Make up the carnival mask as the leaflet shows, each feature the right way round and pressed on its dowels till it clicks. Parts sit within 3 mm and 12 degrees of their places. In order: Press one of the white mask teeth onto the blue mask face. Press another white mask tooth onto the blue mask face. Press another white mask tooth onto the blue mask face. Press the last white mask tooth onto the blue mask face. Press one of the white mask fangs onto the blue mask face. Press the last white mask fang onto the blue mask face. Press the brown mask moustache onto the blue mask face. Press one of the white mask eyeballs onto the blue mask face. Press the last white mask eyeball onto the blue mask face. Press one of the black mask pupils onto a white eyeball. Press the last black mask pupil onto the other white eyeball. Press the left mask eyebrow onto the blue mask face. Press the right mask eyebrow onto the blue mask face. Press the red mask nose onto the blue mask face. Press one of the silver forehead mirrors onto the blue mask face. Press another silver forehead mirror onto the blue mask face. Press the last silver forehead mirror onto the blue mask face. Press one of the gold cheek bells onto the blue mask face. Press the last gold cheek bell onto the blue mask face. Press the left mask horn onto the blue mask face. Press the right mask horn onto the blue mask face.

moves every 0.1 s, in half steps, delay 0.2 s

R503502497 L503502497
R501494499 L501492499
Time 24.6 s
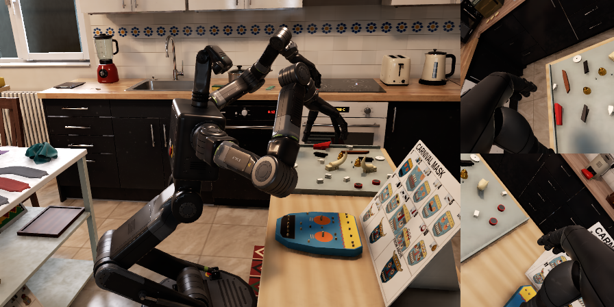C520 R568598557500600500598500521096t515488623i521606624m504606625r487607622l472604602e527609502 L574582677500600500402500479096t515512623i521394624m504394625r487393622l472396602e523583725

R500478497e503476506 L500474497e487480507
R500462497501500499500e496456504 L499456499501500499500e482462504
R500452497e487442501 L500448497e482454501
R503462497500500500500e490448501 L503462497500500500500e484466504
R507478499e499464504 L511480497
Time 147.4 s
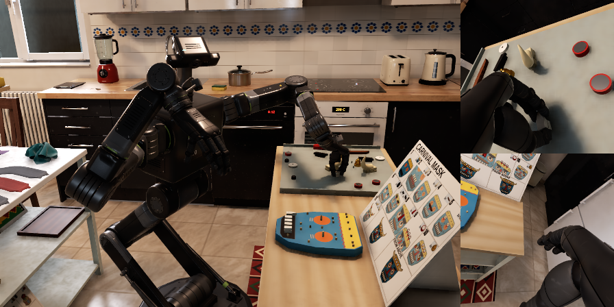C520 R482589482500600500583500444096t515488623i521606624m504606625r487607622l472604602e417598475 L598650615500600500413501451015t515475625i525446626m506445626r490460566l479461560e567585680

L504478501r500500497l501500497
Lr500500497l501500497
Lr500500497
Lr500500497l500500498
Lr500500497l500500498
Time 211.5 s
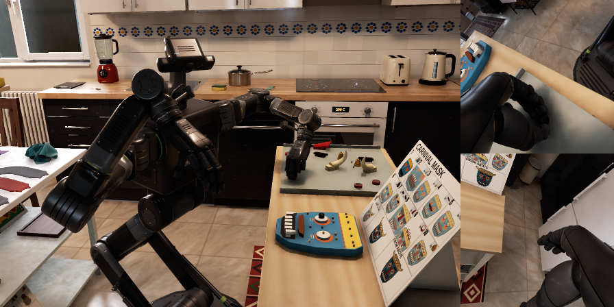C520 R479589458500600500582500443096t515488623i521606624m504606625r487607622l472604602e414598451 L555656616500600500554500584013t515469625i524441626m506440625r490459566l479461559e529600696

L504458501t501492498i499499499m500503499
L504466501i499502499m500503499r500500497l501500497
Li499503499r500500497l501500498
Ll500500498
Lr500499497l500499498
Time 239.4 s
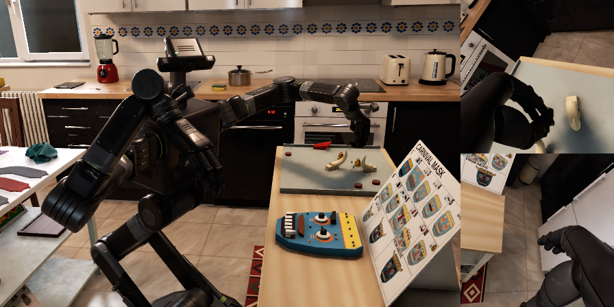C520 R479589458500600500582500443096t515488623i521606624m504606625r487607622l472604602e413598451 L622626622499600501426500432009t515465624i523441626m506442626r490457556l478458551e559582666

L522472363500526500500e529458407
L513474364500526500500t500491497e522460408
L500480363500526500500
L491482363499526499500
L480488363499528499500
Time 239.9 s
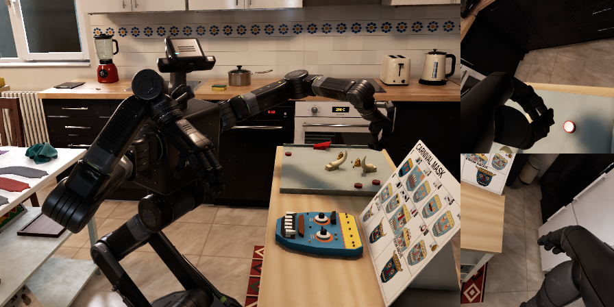C520 R479589458500600500582500443096t515488623i521606624m504606625r487607622l472604602e413598451 L627619590500600501414500449009t515465624i523441626m506442626r490457556l478458551e566574643

L471490365499528499500e504478415
L459496367500528500500e498476415
L450500369500526500500
L440508374499526501500
L435512379499524501500
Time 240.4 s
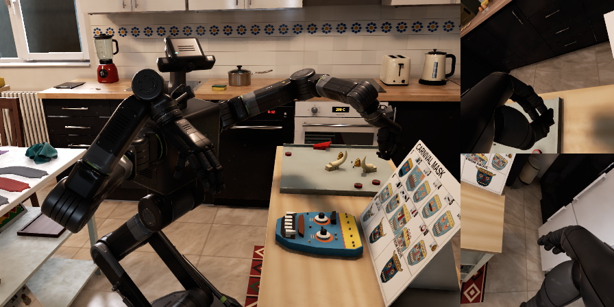C520 R479589458500600500582500443096t515488623i521606624m504606625r487607622l472604602e413598451 L620616558500600501405501470009t515465624i523441626m506442626r490457556l478458551e568571622

L427520386499524501500e487490424
L423526390500524500500e482490425
L416534395500524500500e482498425
L412540399500522500500e481506423
L412548407499520501500t499491498m500506497e479510425
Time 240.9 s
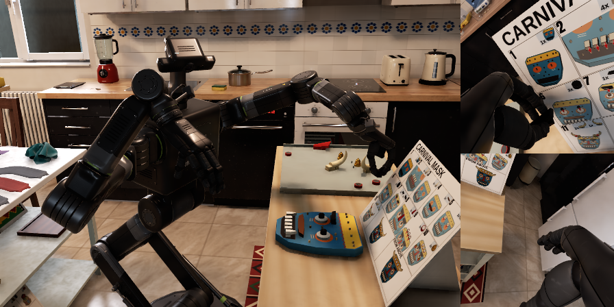C520 R479589458500600500582500443096t515488623i521606624m504606625r487607622l472604602e414598451 L600620528501600501400501491009t515465624i523441626m506442626r490457556l478458551e565571605

L413556414499518501500e477512425
L421562426499516501500e475514429
L427566434500516500500e475520432
L438564449500512500500
L448562459500510500500
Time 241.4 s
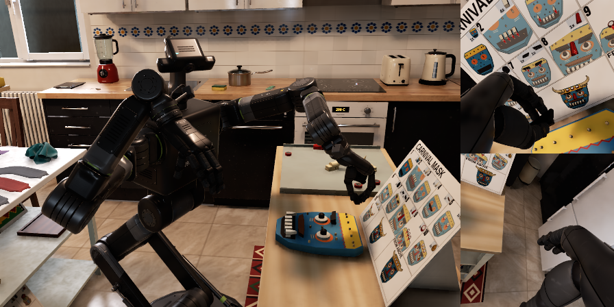C520 R479589458500600500582500443096t515488623i521606624m504606625r487607622l472604602e414598451 L581631509500600501400500505009t515466625i523441625m506442625r490457556l478458551e561575589

L462556470499508501500
L472548477
L483536486499504501500
L490522490
L497512497
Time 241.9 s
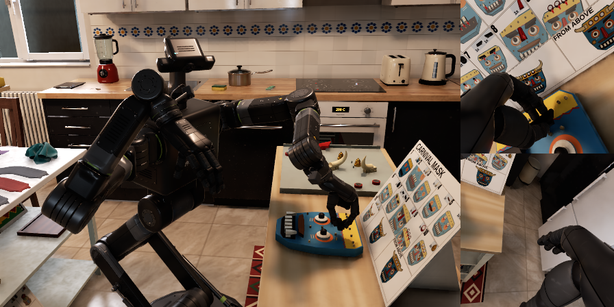C520 R479589458500600500582500443096t515488623i521606624m504606625r487607622l472604602e414598451 L570644501500600501401500512009t515466625i523441625m506442625r490457556l478458551e559582582

hold
hold
hold
L504506499
L504512499
L504516499500502500500
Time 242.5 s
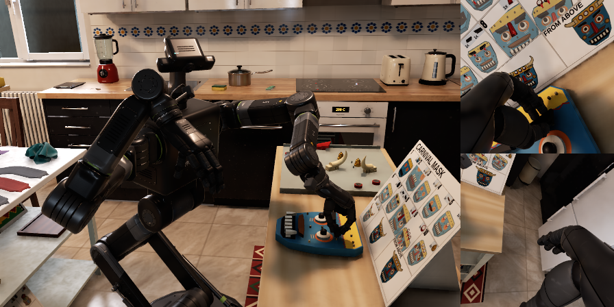C520 R479589458500600500582500443096t515488623i521606624m504606625r487607622l472604602e414598451 L569646500500600500401500513009t515466625i523441625m506442625r490457556l478458551e559583581

L503514500
L503510500
L504510501
hold
hold
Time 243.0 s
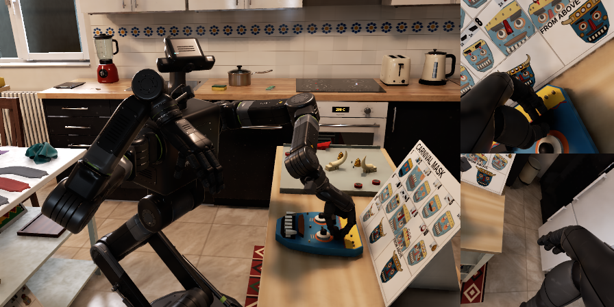C520 R479589458500600500582500443096t515488623i521606624m504606625r487607622l472604602e414598451 L569649500500600500401500513009t515466625i523441625m506442625r490457556l478458551e559584581

hold
L503512500t500488496
L503522500t501482494i499507498m500509496r500500501
Lt501479492i499508497m500510495
Lt501479492r500499500
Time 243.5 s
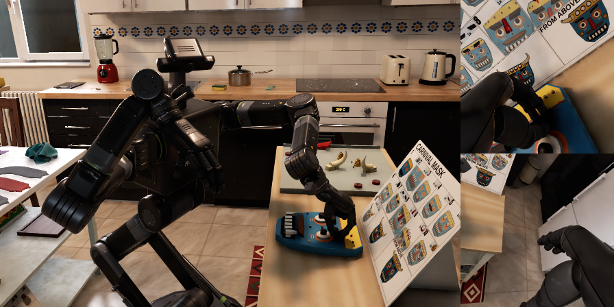C520 R479589458500600500582500443096t515488623i521606624m504606625r487607622l472604602e414598451 L569650500500600500401500513009t515466625i523441625m506443625r490457556l478458551e559585581

L506508500m499509496
L504500499e489486486
L503496500
L503496500
hold
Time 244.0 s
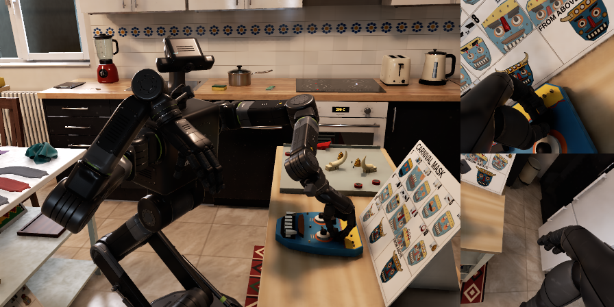C520 R479589458500600500582500443096t515488623i521606624m504606625r487607622l472604602e414598451 L569650500500600501401500513008t515466625i524442625m507443625r490457556l478458551e558584581

hold
Lt500489497i499504499m499505498
L506500500t500501500i500501500m500501500
Li500499500m500499500
Lt500501500i500498500m500498500
L501498501t500501500i500497500m500497500
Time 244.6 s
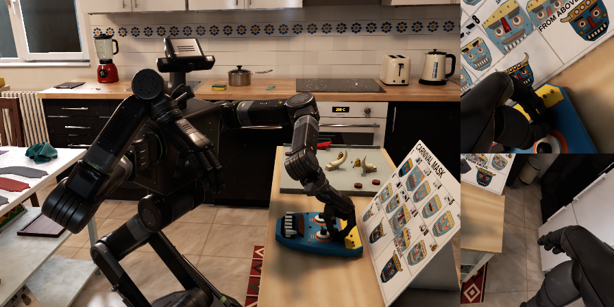C520 R479589458500600500582500443096t515488623i521606624m504606625r487607622l472604602e414598451 L569650500500600500401500513011t515468625i524442625m506443625r490457556l478458551e559584581

L501492501i500497500m500497500
L503476500t500503499i500496500m500495500r500502503l500501501
L503464500t500502499r500501503l501503503
L503470500r500502506l501502505
Ll500501503
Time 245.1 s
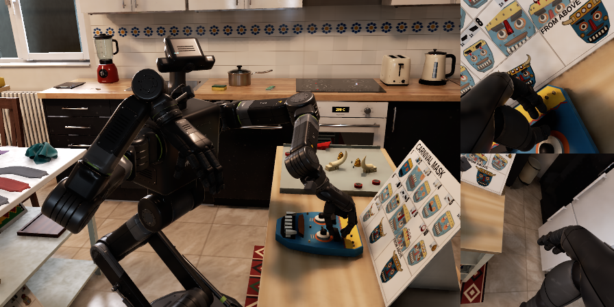C520 R479589458500600500582500443096t515488623i521606624m504606625r487607622l472604602e414598451 L569646500501600500401500513018t515470625i524437625m506438625r490458558l478459552e558582581

Lr500500504l500500502
Lr500500502l500500502
Lr500500502
L504498513t500506500i500494500m500494500r500500502
L507494533t500511500i500488500m500488500r500500502l501500502
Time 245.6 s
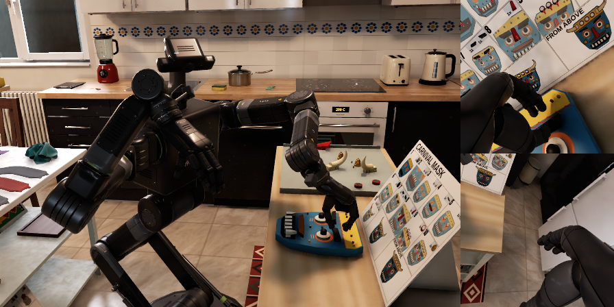C520 R479589458500600500582500443096t515488623i521606624m504606625r487607622l472604602e414598451 L569643500500600500401500513020t515471624i524436625m506436625r490459564l478461557e558581582

L512486561t500516500i500484500m500484500r500501501
L515484586500502500500t500517500i500483500m500482500r500501501e525466568
L519482610t500518500i500483500m500482500l500500501
L522482627500502500500t500518500i500483500m500483500
L524486636500502500500i500488500
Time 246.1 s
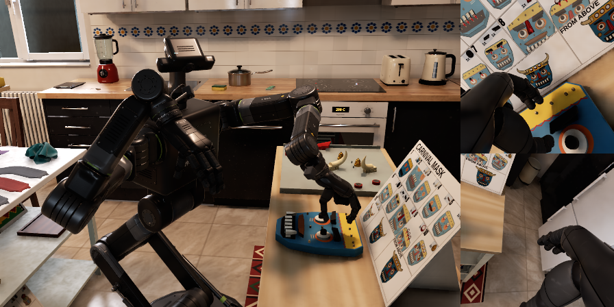C520 R479589458500600500582500443096t515488623i521606624m504606625r487607622l472604602e414598451 L571640515501600500401501514064t515492624i524414626m506413625r490460566l479461559e564577596

L524488639m500494500e516480627
L524490639501502501500
L521490639503502500500
L523492637503504500500
L523494637e478512640
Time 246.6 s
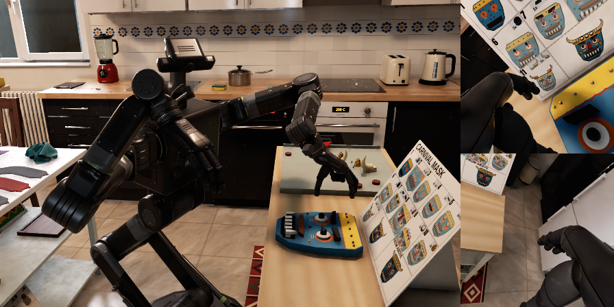C520 R479589458500600500582500443096t515488623i521606624m504606625r487607622l472604602e414598451 L576637544501600499401501516088t515505624i524402626m506402625r490460566l479461560e569575629

L524496639500502500500e463518643
L524496639500502500500e451530644
L523498640e437542644
L521500639501504501500
L523500637
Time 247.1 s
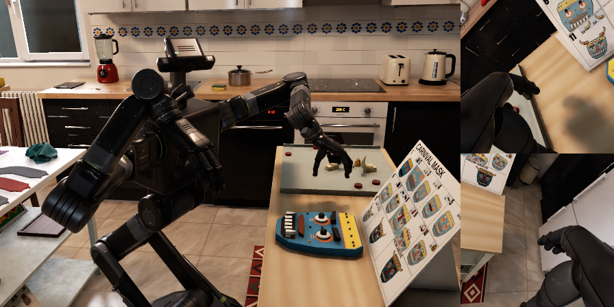C520 R479589458500600500582500443096t515488623i521606624m504606625r487607622l472604602e413598451 L581635577502600500402502518088t515505624i524402626m506402625r490460566l479461560e559582666

L524500636500502500500
L524502639500502500500
L523504637501502499500
L524504639501502499500e385590565
L524504639501502499500e391588546
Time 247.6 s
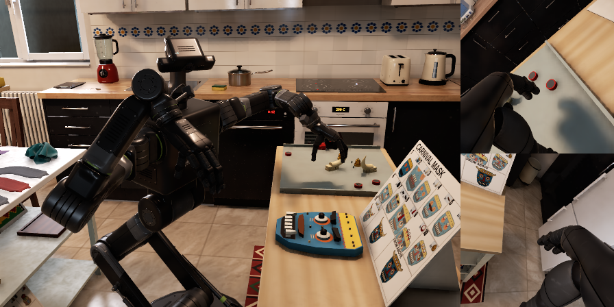C520 R479589458500600500582500443096t515488623i521606624m504606625r487607622l472604602e413598451 L585634610502600499402502520088t515505624i524402626m506402625r490460566l479461560e535601693

L523506640500504500500
L523508640
L523512640e414556515
L524512639501502499500e426548508
L523514637501504499500e439538504
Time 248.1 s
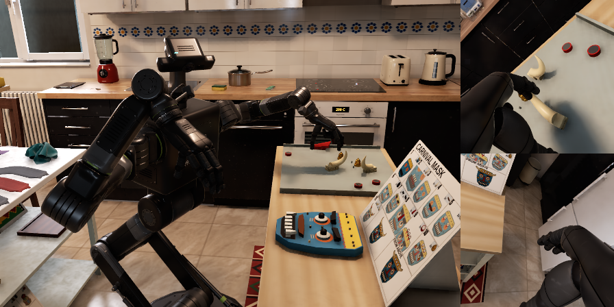C520 R479589458500600500582500443096t515488623i521606624m504606625r487607622l472604602e413598451 L590635643503600499403503523088t515505624i524402626m506402625r490460566l479461560e512618700

L523514637e450530501
L523516632500502500500
L522518622500502500500
L519522610e480510500
L516522596501502499500e484512498
